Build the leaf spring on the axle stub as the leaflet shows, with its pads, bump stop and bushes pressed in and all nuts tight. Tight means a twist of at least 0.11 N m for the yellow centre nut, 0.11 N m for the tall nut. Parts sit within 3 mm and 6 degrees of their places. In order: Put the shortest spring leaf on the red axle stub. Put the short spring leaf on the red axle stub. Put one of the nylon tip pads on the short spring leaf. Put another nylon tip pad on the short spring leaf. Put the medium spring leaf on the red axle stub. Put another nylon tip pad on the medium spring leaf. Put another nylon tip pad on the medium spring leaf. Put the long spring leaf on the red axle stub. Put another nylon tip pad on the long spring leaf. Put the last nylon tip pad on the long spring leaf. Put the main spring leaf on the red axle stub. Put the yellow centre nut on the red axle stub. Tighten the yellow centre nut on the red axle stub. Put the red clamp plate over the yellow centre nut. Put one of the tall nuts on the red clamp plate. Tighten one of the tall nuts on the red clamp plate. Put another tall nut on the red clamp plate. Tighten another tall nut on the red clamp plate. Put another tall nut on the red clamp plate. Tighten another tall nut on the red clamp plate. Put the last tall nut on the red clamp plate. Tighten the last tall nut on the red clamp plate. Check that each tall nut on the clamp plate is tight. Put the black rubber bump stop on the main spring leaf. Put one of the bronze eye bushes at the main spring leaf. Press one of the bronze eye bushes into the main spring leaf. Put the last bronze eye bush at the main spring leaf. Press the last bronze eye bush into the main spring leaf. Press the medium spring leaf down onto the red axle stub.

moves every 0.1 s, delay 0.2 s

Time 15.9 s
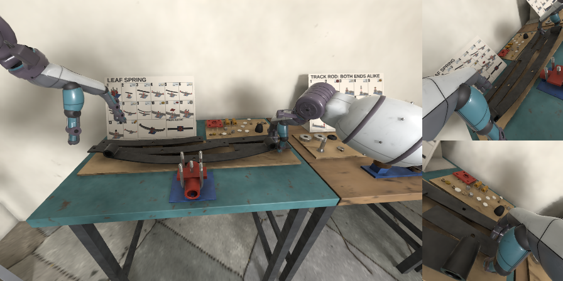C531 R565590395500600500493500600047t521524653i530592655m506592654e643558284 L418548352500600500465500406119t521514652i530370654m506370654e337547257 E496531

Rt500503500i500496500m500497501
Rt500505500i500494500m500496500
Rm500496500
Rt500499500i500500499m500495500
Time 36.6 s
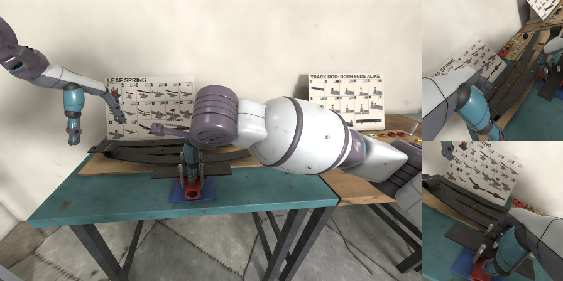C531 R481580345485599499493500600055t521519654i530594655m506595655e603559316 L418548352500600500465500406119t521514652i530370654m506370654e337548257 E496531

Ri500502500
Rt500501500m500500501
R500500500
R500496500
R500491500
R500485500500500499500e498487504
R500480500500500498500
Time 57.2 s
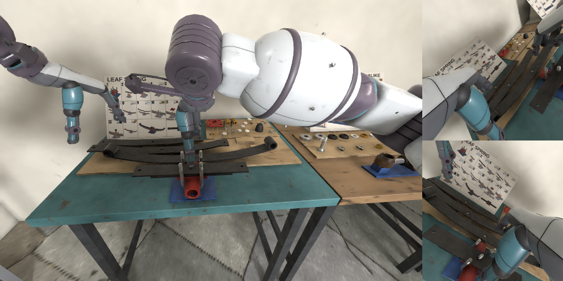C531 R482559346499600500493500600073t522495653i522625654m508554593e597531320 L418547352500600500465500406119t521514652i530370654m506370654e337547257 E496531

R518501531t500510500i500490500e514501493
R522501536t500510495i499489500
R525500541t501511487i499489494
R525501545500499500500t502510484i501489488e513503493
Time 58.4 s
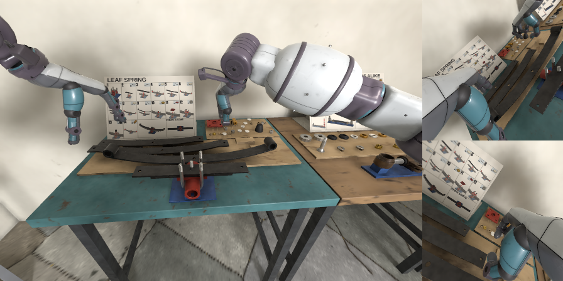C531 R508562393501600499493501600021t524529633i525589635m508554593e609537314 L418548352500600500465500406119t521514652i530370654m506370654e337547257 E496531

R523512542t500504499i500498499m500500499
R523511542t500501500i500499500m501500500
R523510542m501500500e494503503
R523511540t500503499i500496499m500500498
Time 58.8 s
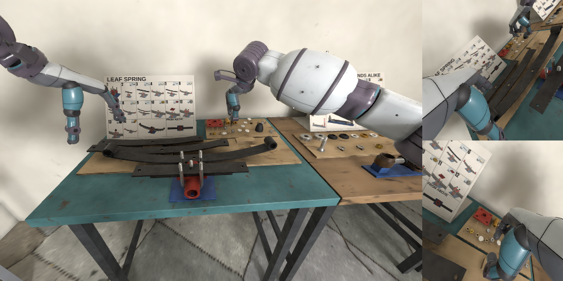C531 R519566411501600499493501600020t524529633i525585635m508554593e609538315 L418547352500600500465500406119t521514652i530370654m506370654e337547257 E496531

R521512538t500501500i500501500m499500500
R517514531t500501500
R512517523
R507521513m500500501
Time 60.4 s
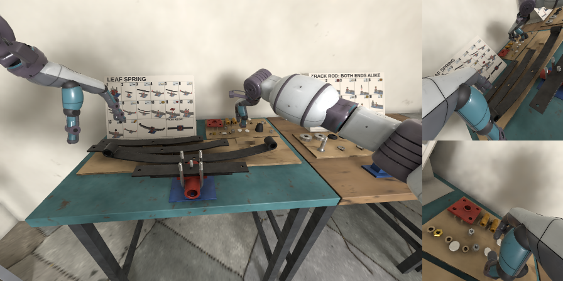C531 R533586435500600500493500600016t524533633i525584635m508554593e604547317 L418547352500600500465500406119t521514652i530370654m506370654e337547257 E496531

R500507500i500497500
R500507499t500501500
R501507499t500502500
R502507499t500500499i500497499m500500499
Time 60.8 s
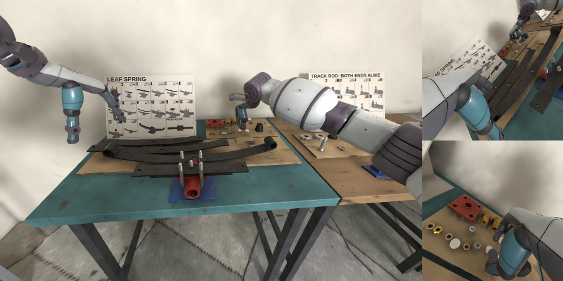C531 R533590435500600500493500600009t524536633i526579635m508554593e604548317 L418547352500600500465500406119t521514652i530370654m506370654e337547257 E496531

R502506500t500499500i500499500m501500500
R501506500t500500499
R500506499t500501501i500501501m500500501
R499505499t500501500
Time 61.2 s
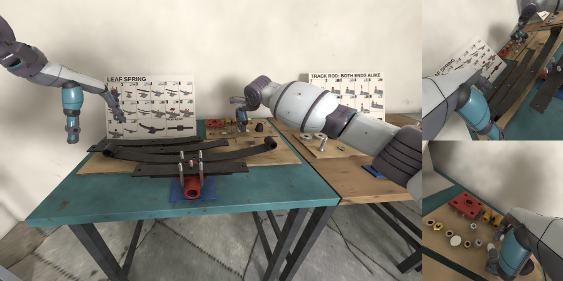C531 R533592434500600500493500600008t524537633i526577635m509554592e605550316 L418547352500600500465500406119t521514652i530370654m506370654e337547257 E496531

hold
R500501500
hold
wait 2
R500501501
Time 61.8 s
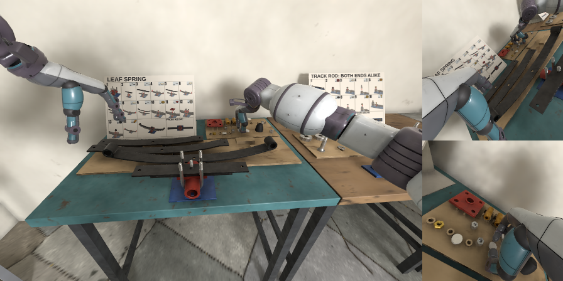C531 R533594434500600500493500600007t524538633i526578636m508554593e605551316 L418547352500600500465500406119t521514652i530370654m506370654e337547257 E496531

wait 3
Rt500501500i500498500
Rt500505500i500495500
hold
Ri501495500
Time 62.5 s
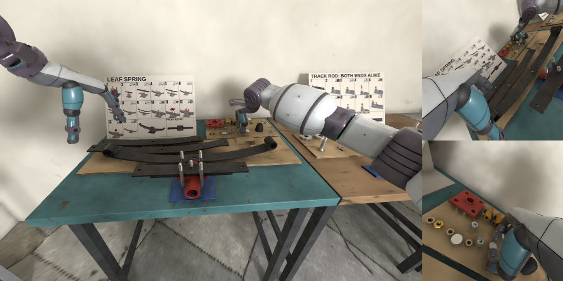C531 R533594434500600500493500600007t524538633i526578636m508554593e605551316 L418547352500600500465500406119t521514652i530370654m506370654e337547257 E496531

Rt500500499i500498498m500500499
Rt501502498i501496497m500500497
Rm500499496
Rt501504498m500500496
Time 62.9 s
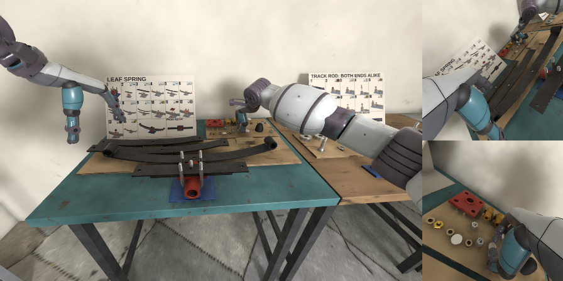C531 R533594434500600500493500600004t524540634i527575637m508554593e605551316 L418547352500600500465500406119t521514652i530370654m506370654e337547257 E496531

Rm500500496
Rm500500496
Rm500500496
hold
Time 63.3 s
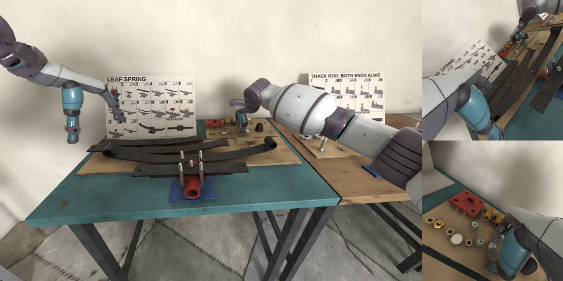C531 R533594434500600500493500600005t524539633i527575635m509554588e605551316 L418547352500600500465500406119t521514652i530370654m506370654e337547257 E496531

R501498500m500500496e501496499
R501496500
R501493501
R500494500m500501499
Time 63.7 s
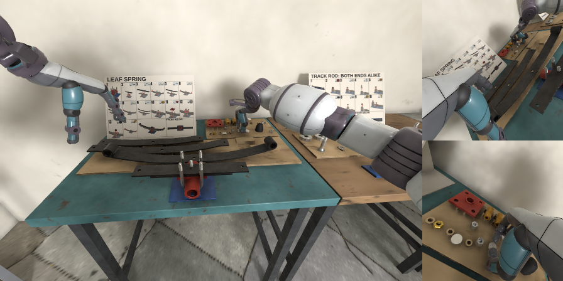C531 R533594434500600500493500600005t524539633i527575635m509554584e605551316 L418547352500600500465500406119t521514652i530370654m506370654e337547257 E496531

R500492501
R500492500
R500492500
R500493500
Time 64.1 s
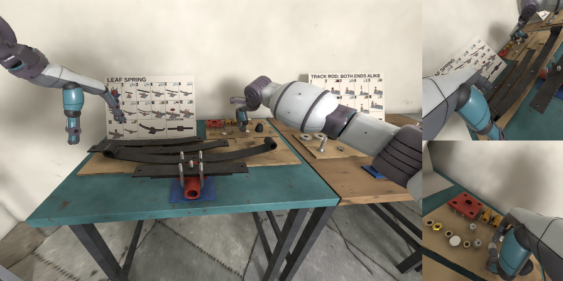C531 R534592435500600500493500600005t524539633i527575635m509555581e605550316 L418548352500600500465500406119t521514652i530370654m506370654e337547257 E496531

hold
hold
R500500500
hold
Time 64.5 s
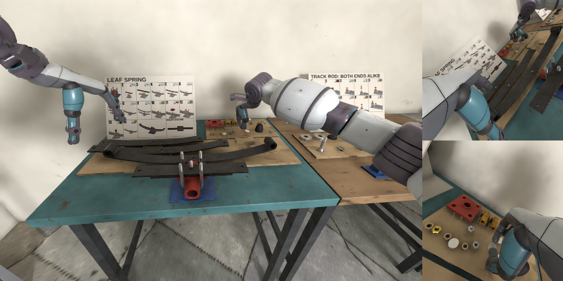C531 R534589435500600500493500600005t524539633i527575635m509555581e604549317 L418548352500600500465500406119t521514652i530370654m506370654e337547257 E496531

R500499500
R500495499
R500490497
R501483496
R502477495e504488499
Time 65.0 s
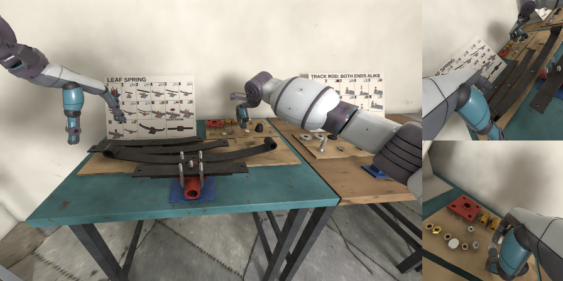C531 R534588434500600500493500600005t524539633i527575635m509555581e605548317 L418548352500600500465500406119t521514652i530370654m506370654e337547257 E496531

R501471493
R500468491
R498469486
R498474480e510487494
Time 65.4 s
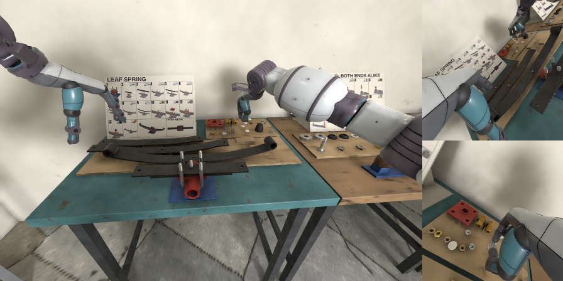C531 R534577432500600500493500600005t524539633i527575635m509555581e606544316 L418547352500600500465500406119t521514652i530370654m506370654e337547257 E496531

R496484471
R494493463
R493500458
R493499457e521499486
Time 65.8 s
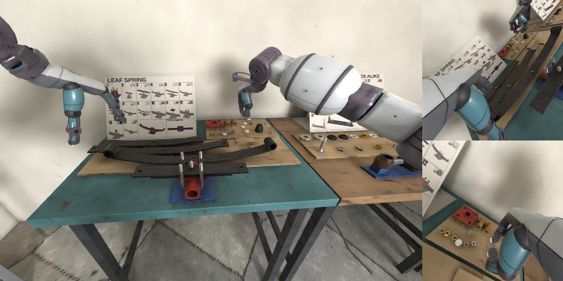C531 R533569422500600501493499600005t524539633i527575635m509555581e611540314 L418548352500600500465500406119t521514652i530370654m506370654e337548257 E496531

R493499457
R493498457
R493499457
R494498459e515497489
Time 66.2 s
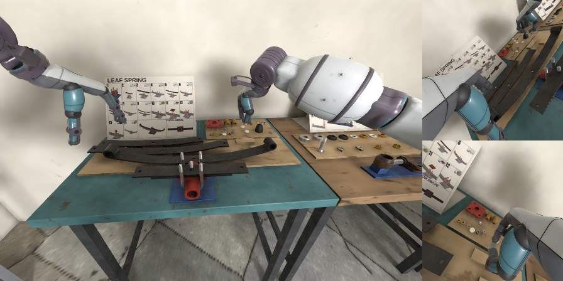C531 R530568404500600501493499600005t524539633i527575635m509555581e619541308 L418548352500600500465500406119t521514652i530370654m506370654e337548257 E496531

R493499459
R492499459
R491499459
R491498460e508497493
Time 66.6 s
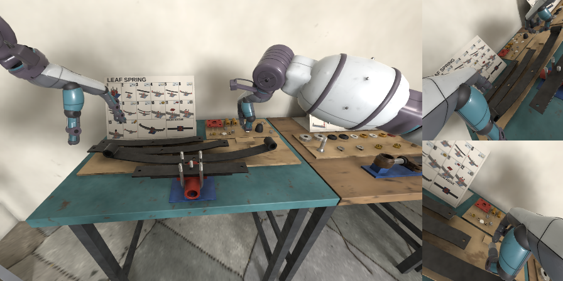C531 R527567386500600501493499600005t524539633i527575635m509555581e626540303 L418548352500600500465500406119t521514652i530370654m506370654e337547257 E496531

R491498458
R491498457
R492500457e507497495
R493501459
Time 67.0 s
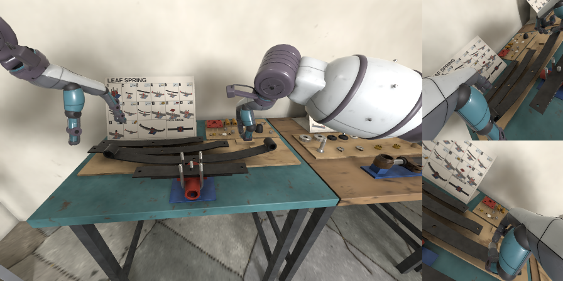C531 R523567369500600501493499600005t524539633i527575635m509555581e629540300 L418549352500600500465500406119t521514652i530370654m506370654e337548257 E496531

R495504462
R496506467
R497511475
R498515483
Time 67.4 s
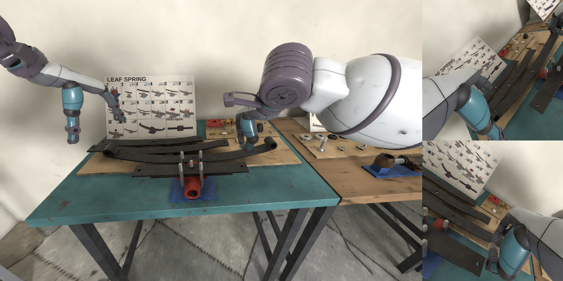C531 R521567352500600501493499600005t524539633i527575635m509555581e632539297 L418547352500600500465500406119t521514652i530370654m506370654e337547257 E496531

R499517492e503504497
R500516498
R500511501
R500508500
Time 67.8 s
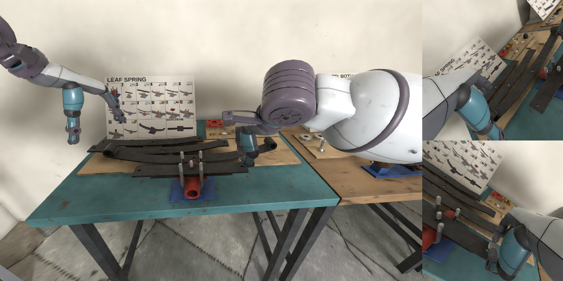C531 R520573346500600500493500600005t524539633i527575635m509555581e633541296 L418548352500600500465500406119t521514652i530370654m506370654e337548257 E496531

hold
hold
hold
R500501501
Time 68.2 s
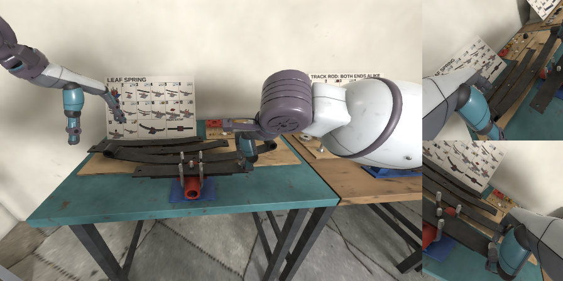C531 R520576346500600500493500600005t524539633i527575635m509555581e634543296 L418548352500600500465500406119t521514652i530370654m506370654e337547257 E496531

R500503501
R500504501
R500503501t500505498i500497500
R500503501
R500503501
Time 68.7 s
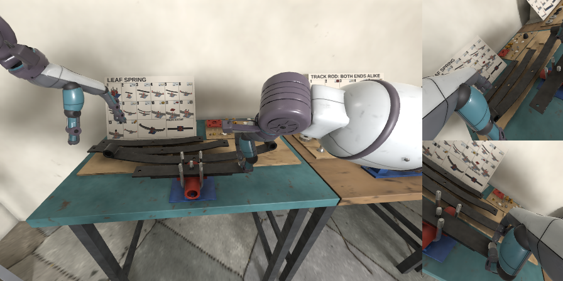C531 R520577346500600500493500600005t524539633i527575635m509555581e634543296 L418548352500600500465500406119t521514652i530370654m506370654e337547257 E496531

R500504501
R500504500
R500503499
R500504499
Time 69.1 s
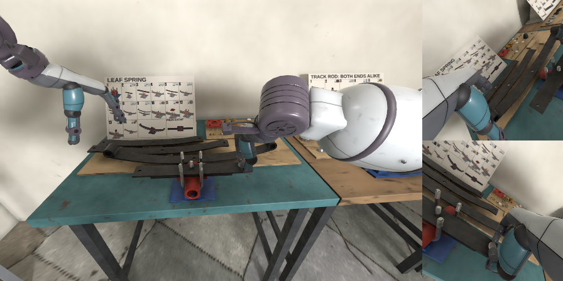C531 R520579347500600500493500600004t524540633i526575637m509555581e634544296 L418548352500600500465500406119t521514652i530370654m506370654e337547257 E496531

R500504499
hold
hold
hold
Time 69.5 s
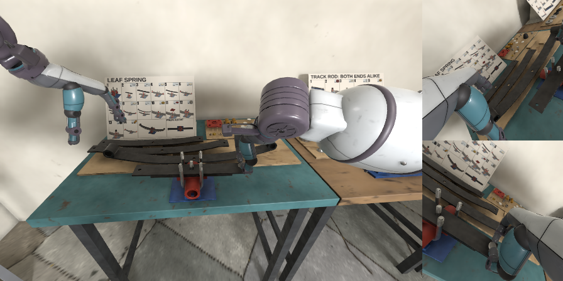C531 R520579346500600500493500600004t524540633i526576637m509555581e634544296 L418548352500600500465500406119t521514652i530370654m506370654e337547257 E496531

R500502499
Rt500503499i501495498
R501502499
hold
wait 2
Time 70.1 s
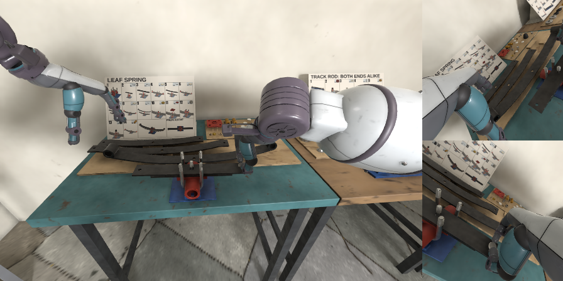C531 R520579346500600500493500600004t524540633i526575637m509555581e634544296 L418548352500600500465500406119t521514652i530370654m506370654e337547257 E496531

hold
hold
R500501499
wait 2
R500502500
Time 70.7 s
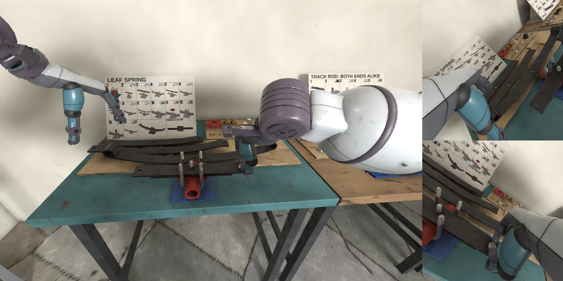C531 R520579346500600500493500600004t524540633i526575637m509555581e634545295 L418548352500600500465500406119t521514652i530370654m506370654e337547257 E496531

hold
hold
hold
hold
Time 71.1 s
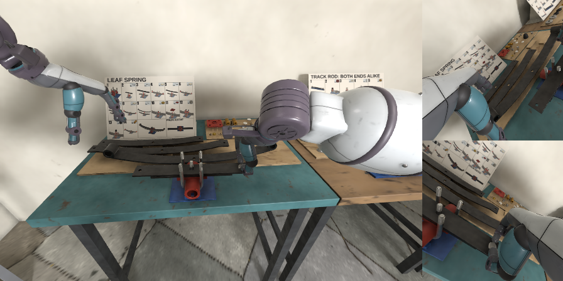C531 R520580346500600500493500600004t524540633i527575636m509555581e634545295 L418548352500600500465500406119t521514652i530370654m506370654e337547257 E496531

R499500499
R500499499
R500498499
R500498499
R500497499
Ri501496497
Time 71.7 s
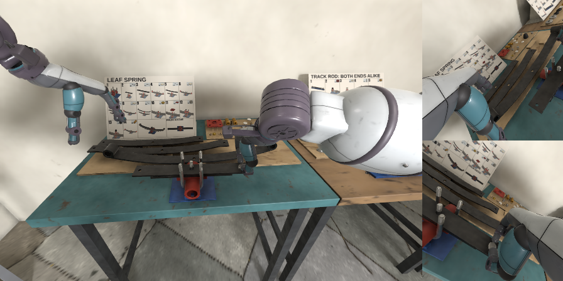C531 R520580346500600500493500600004t524540633i527575636m509555581e634545295 L418548352500600500465500406119t521514652i530370654m506370654e337547257 E496531

hold
R500499499
Rt500501500i500497499
Ri500498500
